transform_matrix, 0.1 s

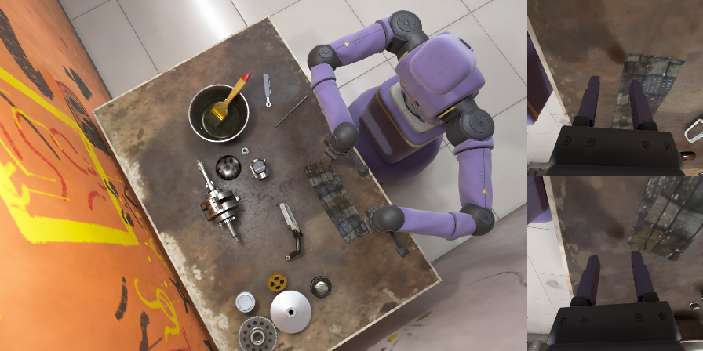R 419 19 47, 1 0 -100, 96 27 1, 36. L 438 250 44, 1 0 -100, 100 -7 1, 34. Camera 729 160 1185, -8 -16 -98, -86 51 -1
right matrix: -0.273 0.962 0.007 0.419 0.962 0.273 0.000 0.019 -0.002 0.007 -1.000 0.047; gripper: 0.036
left matrix: 0.069 0.998 0.005 0.438 0.998 -0.069 0.000 0.250 0.000 0.005 -1.000 0.044; gripper: 0.034

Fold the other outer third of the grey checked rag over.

right matrix: -0.274 0.962 0.007 0.402 0.962 0.274 -0.001 0.010 -0.003 0.006 -1.000 0.081; gripper: 0.043
left matrix: 0.069 0.998 0.002 0.419 0.998 -0.069 -0.002 0.245 -0.002 0.002 -1.000 0.078; gripper: 0.043
